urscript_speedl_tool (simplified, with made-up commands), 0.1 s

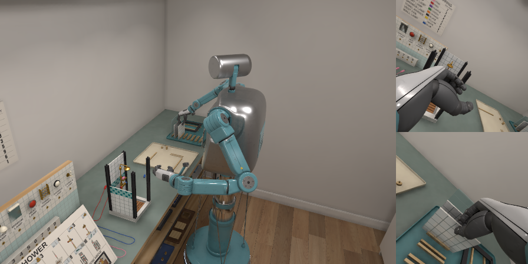R -72 1006 2094, -7 100 2, -94 -8 33, 0, tips 15 41 125, 21 55 125, 4 56 125. L -124 844 1228, -4 26 96, 100 0 4, 31, tips 15 -23 125, 21 -70 125, 4 -70 125. Base. Camera 1125, 3 46 89, 100 -6 0

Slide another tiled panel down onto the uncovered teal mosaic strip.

right: speedl(in_tool([0.000, 0.000, -0.004, 0.00, 0.00, 0.00]), a=5)
right: rq_move(255)
right: set_thumb([0.000, 0.000, 0.000])
right: set_index([0.000, 0.000, 0.000])
right: set_middle([0.000, 0.000, 0.000])
left: speedl(in_tool([0.000, 0.000, 0.000, 0.00, 0.00, 0.00]), a=5)
left: rq_move(172)
left: set_thumb([0.000, 0.000, 0.000])
left: set_index([0.000, 0.000, 0.000])
left: set_middle([0.000, 0.000, 0.000])
set_base([0.000, 0.000, 0.00])
